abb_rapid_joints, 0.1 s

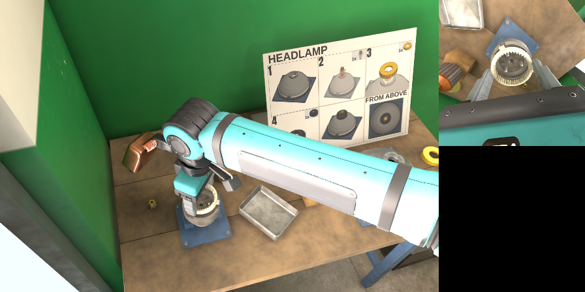R joints -18 7 95 0 78 -8, 694 204 131, 0 0 -100, -43 90 0, 73. Camera 368 414 813, 47 -38 -80, -64 -77 -1
MoveAbsJ [-17.8,6.9,94.8,0.1,78.2,-7.9], vmax, fine, tool0;
g_MoveTo 73.0;

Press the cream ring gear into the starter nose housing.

MoveAbsJ [-17.8,7.0,95.4,0.1,77.6,-7.2], vmax, fine, tool0;
g_MoveTo 63.2;
